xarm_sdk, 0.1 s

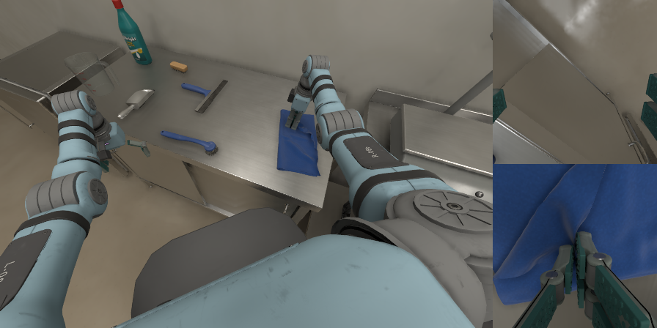R 510 -393 21, 3 10 -99, -70 71 5, 2. L 552 212 39, 0 0 -100, 0 100 0, 120. Camera 84 -26 564, 50 -20 -85, -37 -93 0
right.set_servo_cartesian([510.1, -393.2, 21.3, 177.1, 5.0, -135.8])
right.set_gripper_position(16)
left.set_servo_cartesian([552.0, 212.0, 39.0, 180.0, 0.0, 180.0])
left.set_gripper_position(850)

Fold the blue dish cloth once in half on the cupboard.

right.set_servo_cartesian([510.2, -393.4, 21.0, 177.1, 5.0, -135.8])
right.set_gripper_position(38)
left.set_servo_cartesian([552.1, 211.8, 38.9, 180.0, 0.0, 180.0])
